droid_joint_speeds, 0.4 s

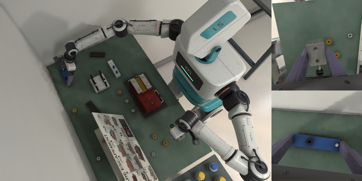R joints 84 41 -98 36 96 -55 1, 691 -492 843, 40 -5 -91, -11 -99 0, 119. L joints 111 60 -95 134 -74 92 -13, 315 215 979, 0 -1 -100, 100 6 0, 40. Torso joints 336. Base. Camera 633 356 2118, -20 -37 -91, -87 50 -1

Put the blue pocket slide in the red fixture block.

[0.12, 0.12, -0.01, 0.21, -0.07, -0.09, 0.11, 0.15, 0.00, 0.01, 0.00, 0.01, 0.00, 0.00, 0.00, 1.00, 0.001, 0.000, 0.000, 0.000]
